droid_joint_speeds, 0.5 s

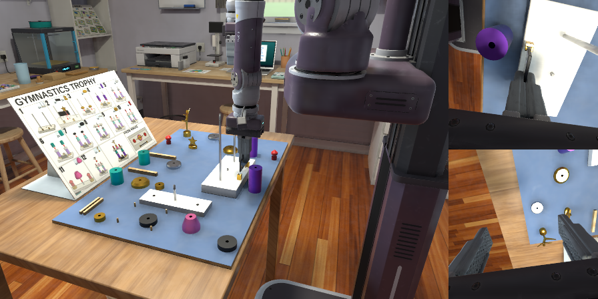R joints 23 21 16 110 0 34 -23, 390 -332 303, 0 0 -100, 0 100 0, 94. L joints -45 28 64 85 1 3 -47, 261 -9 83, 0 0 -100, 100 -1 0, 3. Torso joints 802. Base. Camera 41 790 471, 30 -86 -40, -94 -33 0

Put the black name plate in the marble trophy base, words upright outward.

[0.00, 0.00, 0.00, 0.00, 0.00, 0.00, 0.00, 0.00, 0.01, 0.06, 0.00, -0.05, 0.00, -0.01, -0.01, 1.00, 0.000, 0.000, 0.000, 0.000]
